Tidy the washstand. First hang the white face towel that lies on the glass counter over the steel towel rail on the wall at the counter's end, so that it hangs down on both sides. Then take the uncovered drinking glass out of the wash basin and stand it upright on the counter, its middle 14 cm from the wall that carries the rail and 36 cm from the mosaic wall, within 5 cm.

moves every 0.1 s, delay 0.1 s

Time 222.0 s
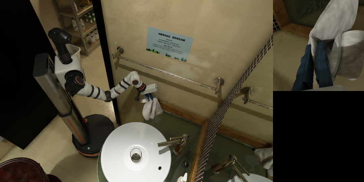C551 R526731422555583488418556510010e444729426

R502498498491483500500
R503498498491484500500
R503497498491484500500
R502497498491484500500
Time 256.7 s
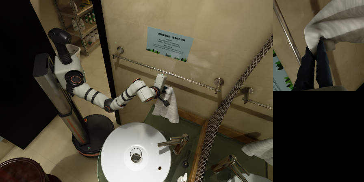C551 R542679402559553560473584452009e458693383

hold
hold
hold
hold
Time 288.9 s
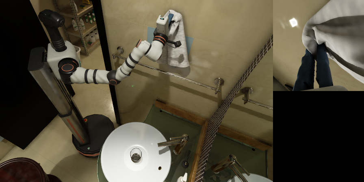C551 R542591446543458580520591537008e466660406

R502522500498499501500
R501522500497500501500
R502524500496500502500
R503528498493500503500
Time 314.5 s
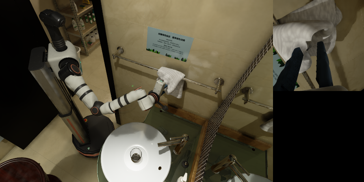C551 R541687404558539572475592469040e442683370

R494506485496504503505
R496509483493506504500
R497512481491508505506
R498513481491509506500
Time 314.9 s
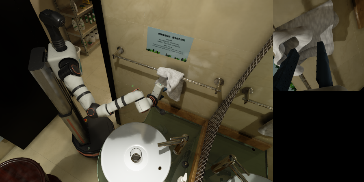C551 R539691396561549562467587463051e439681365

R498512482491509506507
R496510483490510507500
R493508483489510507507
R491506483489510507500
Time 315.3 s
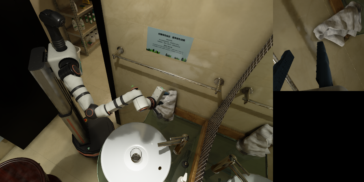C551 R538695388563563545453577457065e437681364

R489505483488511507507
R489504483488511507500
R490504482489511507507
R490504482489511508500
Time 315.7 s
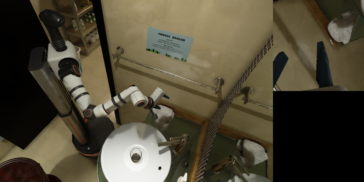C551 R533698380561576522438564454079e436681363

R488504482488511508507
R488504483488511507500
R488503483488511507507
R488503483489510508500
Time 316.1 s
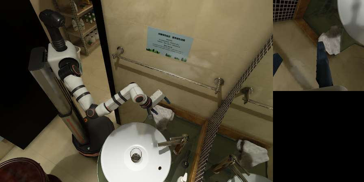C551 R529699371554584498424548457093e439685368

R488504484489510508503
R490503486490508506500
R492501490493506504500
R495500494496504503500
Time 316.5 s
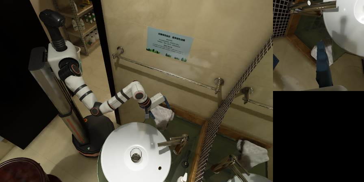C551 R525701365545587481415535462096e442688373

hold
hold
R499500503499499500500
R499502508498496500500
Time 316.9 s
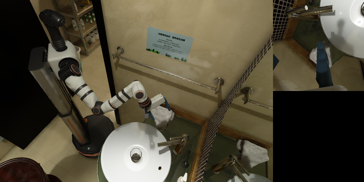C551 R525701364544587479414533462096e443689375

R500505514497492501496
R501509519495488501500
R502511523494486501494
R502511524494485501500
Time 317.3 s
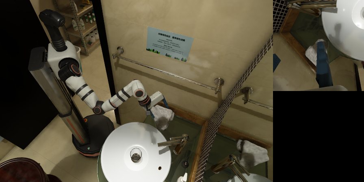C551 R525705372546587480421529446089e443694380

R502510525494484501500
R501510525493484501500
R500509525493485501495
R501509525494485501500
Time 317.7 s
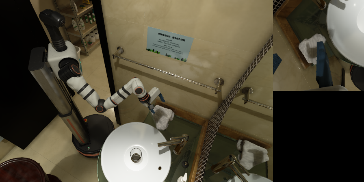C551 R526709383549586482436521426084e443700388

R502510524494485501497
R501510525494485501500
R501510526494484502500
R501511527494484501500
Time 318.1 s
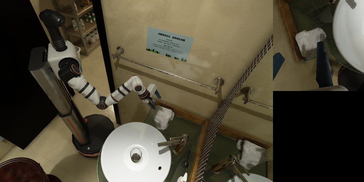C551 R527714393551585486456512411081e443704397

R501512527494485501495
R500511525494485501500
R500509522494486501500
R499507517496489501500
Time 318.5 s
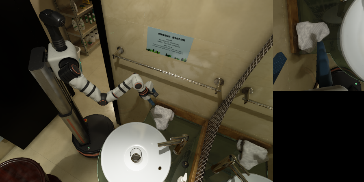C551 R528719404552585490477502403076e442707406

R499505513497493500500
R499503507499496500500
R499501503500499500503
hold
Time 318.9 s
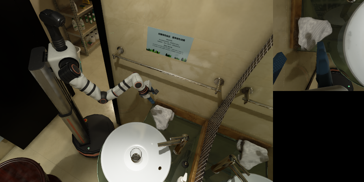C551 R528721407552585491484499401078e441708409

R498499501500500500497
hold
hold
hold
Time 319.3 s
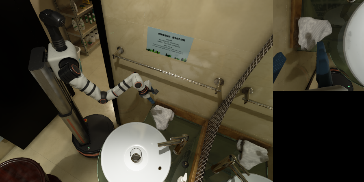C551 R528721407552585491484499401075e441708409

hold
R499501500
R499505501e501505499
R499511501e501512500
R499516501e501518499
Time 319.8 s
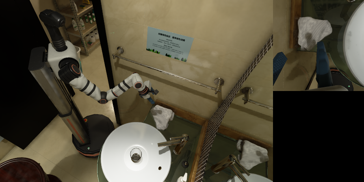C551 R528723407552585491484499401075e441710409

R499521500e500521499
R499526500e498522499
R499524501e499521499
R499521501e500521500
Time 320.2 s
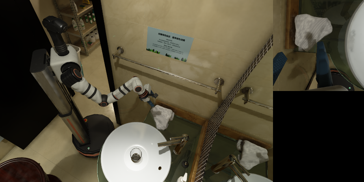C551 R528733407552585491484499401075e440720409

R499519501e500521499
R498519501e500520499
R499518501e500519499
R499518501e501519500
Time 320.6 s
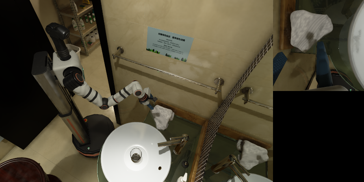C551 R528742407552585491484499401075e440729409

R499519501e501520499
R499520501e500521499
R499520500e500520499
R499519500e500520499
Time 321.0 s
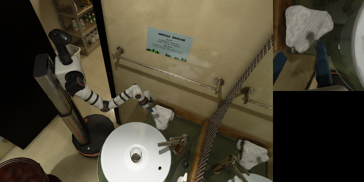C551 R528751407552585491484499401075e440738409

R499518501e501520499
R499518501e501520500
R499516501e502519500
R498511501e502516500
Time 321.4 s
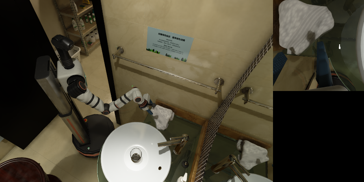C551 R528760407552585491484499401075e441747409

hold
R499501500
hold
hold
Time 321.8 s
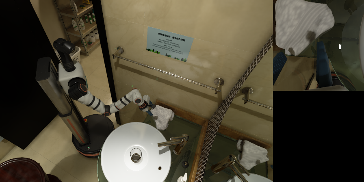C551 R528762407552585491484499401075e441749409

hold
R498501502503503498503
R497503503506507496497
R497504504508509495500
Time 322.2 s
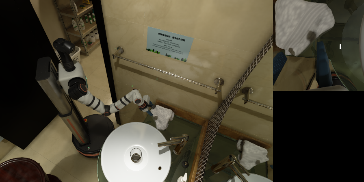C551 R528762408554584492481503402078e439750408

R497505505509510494492
R496505504509511494500
R496505504509511494500
R496506504510511494500
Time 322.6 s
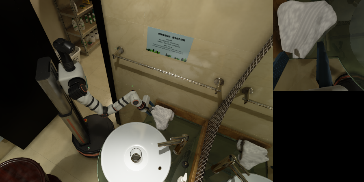C551 R527765409559580494466518408070e434753407

R496506504510511493497
R497505504509511493500
R497505504509511494500
R497505505509511494500
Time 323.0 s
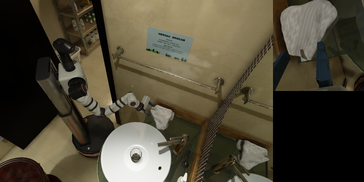C551 R526767411566575495454535419067e429756407

R497505504509510493496
R497505503509510493500
R496506503509511494500
R496506504509511494500
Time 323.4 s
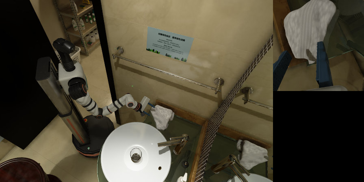C551 R525770412572569494446551434063e423759409

R497505504509511494497
R497506503509511494507
R497507503509511493500
R497508502509511493500
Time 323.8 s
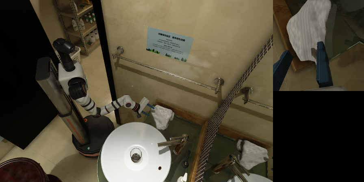C551 R524772413577563491441565452060e418760412

R497509502510511494500
R497511501510511494500
R498511500509511494497
R499510500509511494500
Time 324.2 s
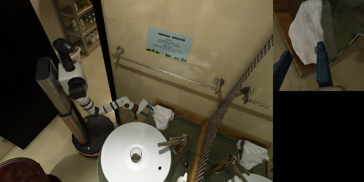C551 R523777414581557487441577473060e413761414

R499510500509511493496
R499510501509511493507
R499510501509511494500
R499510500509511494500
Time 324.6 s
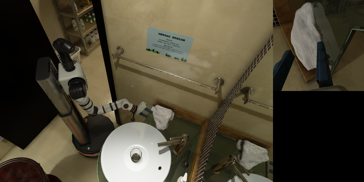C551 R522781414584551480447584495056e411762416

R499510500509510494500
R499508499507508495500
R499506499505506497503
R499503500
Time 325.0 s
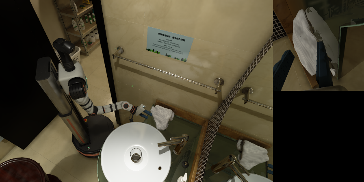C551 R522786413584548475454588512059e410762416

R499500501500501499496
hold
R499500500500500500500
hold
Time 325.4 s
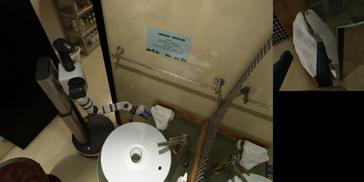C551 R522786413584547474455588514055e410762416

hold
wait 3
R500500500
hold
hold
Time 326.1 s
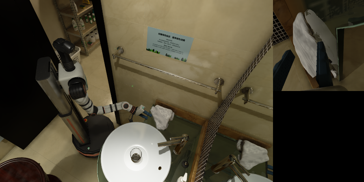C551 R522786413584547474455588514055e410762416

R500499501
hold
R501500501500499500504
R506503502500496500500
R512506503500493500507
R515509504500492500500
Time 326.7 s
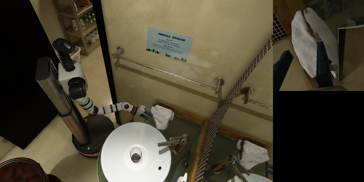C551 R525788413586547479454588512064e413762415

R515509504500492500500
R515506502500494500500
R515502500
R515500499
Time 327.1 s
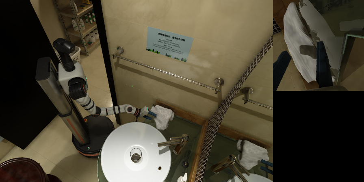C551 R532791414587547486453588508064e419760413

R514499499
R513499498
R513499498
R513499497
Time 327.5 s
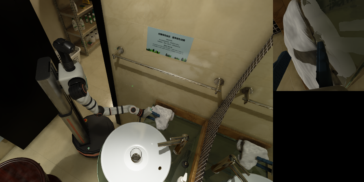C551 R539791413587547486453588508064e425758414

R511499497
R506499498
hold
hold
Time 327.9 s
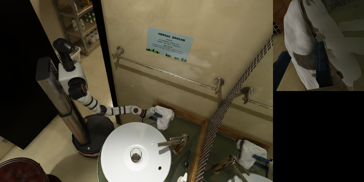C551 R542791412587547486453588508064e429756414

hold
R502500500500500502503
R505501500500499505487
R506501500501499505500
R505500500501500504474
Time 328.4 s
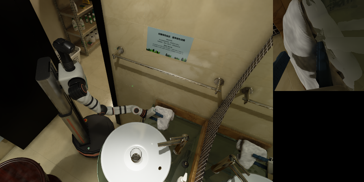C551 R544791412585551487449586508057e432755414

R503498500
R501499501500500501488
R501499501
hold
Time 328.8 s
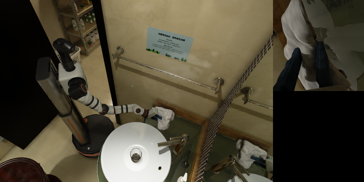C551 R546791412583554487447584508029e434754415

hold
R500500501500500500487
hold
hold
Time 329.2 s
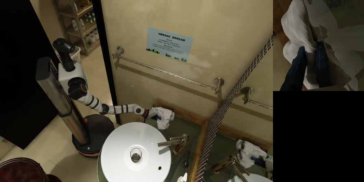C551 R546791412583554487447584508019e434754415

hold
R499500501500500500481
hold
hold
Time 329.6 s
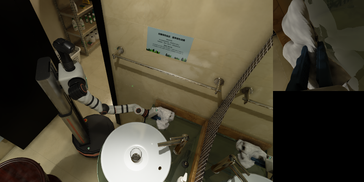C551 R546791412583554487447584509015e434754415

hold
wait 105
R500490505500503500500
R500480509500506500500
R500475511499507499500
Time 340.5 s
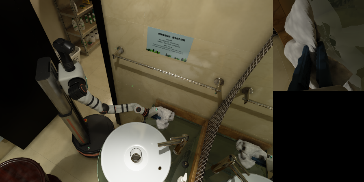C551 R546787413582554483447584511014e434753417

R501474510499507498500
R501473509500507498500
R500473508500506499500
R500469504
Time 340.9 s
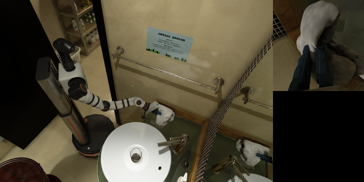C551 R546776417581552475450585515014e436752422

R500466502500501499500
R498462500500499498500
R496460498500498498500
R497461496500497498500
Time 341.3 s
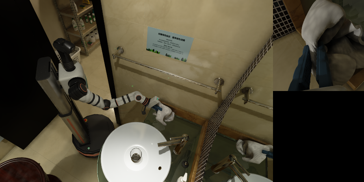C551 R546760417582551476451586514014e437751423

R498462494500496498500
R498462490500494498500
R496460486500491497500
R495461485500489496500
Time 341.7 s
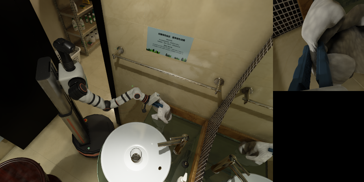C551 R545743413586549484452587509014e440750417

R494463485500489495500
R494463485500489495500
R495465485499489496500
R495471488499491496500
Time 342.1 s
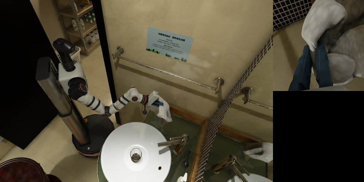C551 R543728406590544499456590501014e442747401

R495478492500494497500
R496487497500496498500
R498494500
hold
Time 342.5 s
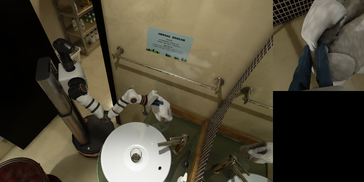C551 R542722403591542504458591499014e442744393

hold
hold
hold
hold
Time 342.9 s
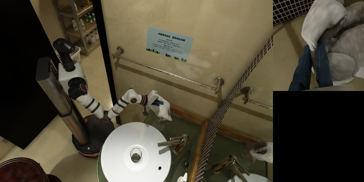C551 R542722403591542504458591499014e442744393

hold
hold
R499495501e500497500
R499489501e500491499
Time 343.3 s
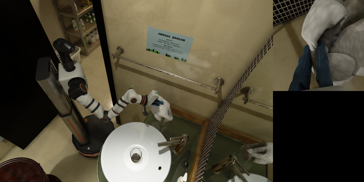C551 R542721403591542504458591499014e443743393

R498484501e499485499
R498479501e499481499
R498474501e501478499
R499475501e501478499
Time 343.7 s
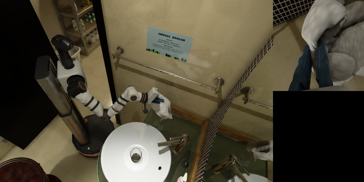C551 R542712403591542504458591499014e443735393

R499478501e500479499
R499479501e499480499
R499478501499500499500e499480498
R498478501e499479498
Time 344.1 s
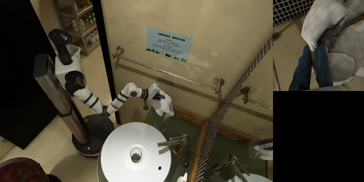C551 R542703403591542504458591499014e443726394

R498478501e499479498
R499478501e499479497
R499477501e499478498
R499476501e499478497
